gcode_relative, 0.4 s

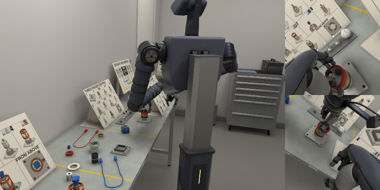R 432 -67 125, 1 0 -100, 53 85 1, 16, tips 15 25 124, 15 69 126, 7 43 74, -10 40 66, -21 39 60. L 461 133 80, 0 0 -100, -57 -82 0, 58, tips 16 -10 125, 24 -84 125, 6 -82 126, -10 -40 66, -22 -39 60. Base. Camera -1066 547 632, 93 -24 -26, -24 -97 2

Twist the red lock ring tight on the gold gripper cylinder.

T2 G91 G1 X0.8 Y-0.3 Z-0.1 A-0.1 B0.1 C-18.5 S39.5
T2 M100 (thumb) 0.4 -11.7 -1.4
T2 M100 (index) -1.0 4.6 -0.5
T2 M100 (middle) -0.1 5.5 -1.4
T2 M100 (ring) 0.0 -0.1 -3.0
T2 M100 (little) 0.8 0.0 -3.0
